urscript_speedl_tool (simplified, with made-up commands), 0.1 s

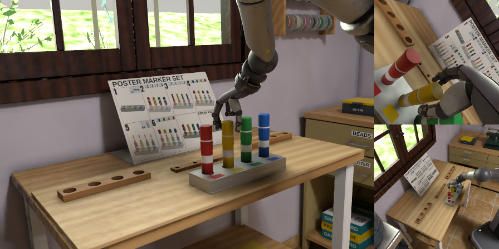R 99 209 931, -1 100 2, -70 -2 72, 48, tips 12 8 104, 20 70 105, 5 69 105, -8 34 54. Base. Camera 365, -1 21 98, 100 4 0

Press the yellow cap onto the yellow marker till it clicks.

speedl(in_tool([0.004, 0.004, -0.025, 0.00, 0.00, 0.00]), a=5)
rq_move(105)
set_thumb([0.000, 0.000, 0.000])
set_index([0.000, 0.000, 0.000])
set_middle([0.000, 0.000, 0.000])
set_ring([0.000, 0.000, 0.000])
set_base([0.000, 0.000, 0.00])
